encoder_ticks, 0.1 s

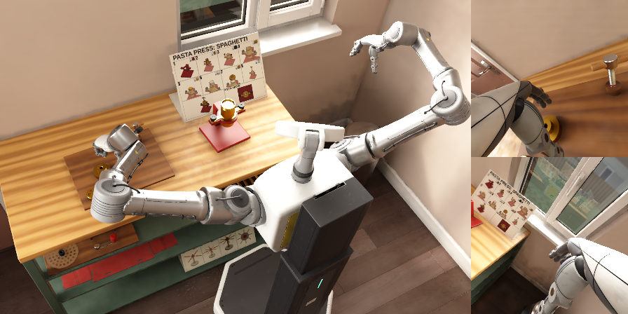R joints 42 147 -51 101 -31 55 155, 384 -543 348, 0 0 -100, 100 0 0, 104, tips 9 -10 133, 25 112 135, 7 113 135, -11 113 131. L joints 107 94 -121 122 57 -55 88, 605 463 93, 0 0 -100, -90 -44 1, 87, tips 10 1 134, 26 -102 136, 7 -102 135, -11 -44 71. Torso joints 580. Base. Camera -575 711 1554, 51 -36 -78, -51 -86 6
2522,3718,1471,3200,1695,2673,3806,104,9,-10,133,25,112,135,7,113,135,-11,113,131,3260,3116,675,3437,2698,1419,3054,87,10,1,134,26,-102,136,7,-102,135,-11,-44,71,580,0,0,2048

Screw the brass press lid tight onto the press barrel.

2522,3717,1471,3200,1695,2673,3806,104,9,-10,133,25,112,135,7,113,135,-11,113,131,3230,3131,674,3391,2694,1461,3013,87,10,0,134,26,-102,135,7,-103,135,-11,-43,70,580,0,0,2048
